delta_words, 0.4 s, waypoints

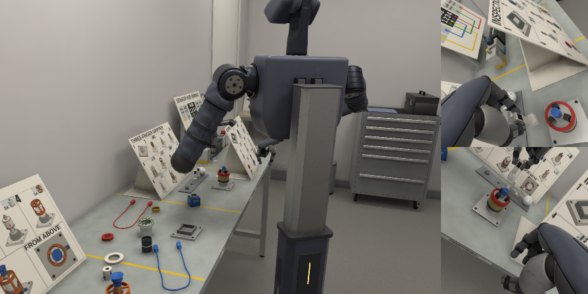R 230 506 1602, 0 100 1, -95 0 30, 16, tips 15 25 124, 15 69 126, 7 43 74, -10 40 66, -21 39 60. L -23 465 1583, 2 100 1, 0 1 -100, 2, tips 15 -34 124, 16 -58 125, 6 -45 63, -10 -43 56, -22 -42 51. Base. Camera 632, 1 26 96, 100 -2 0

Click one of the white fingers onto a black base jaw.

R left 1 down 1 tipaway 0 close 1t500501500i500499499m500500500r500500500l501500499 L right 26 up 2 near 6 ccw 15 close 2t501489496i501511496m500501501r500500500l500500500 B500500500
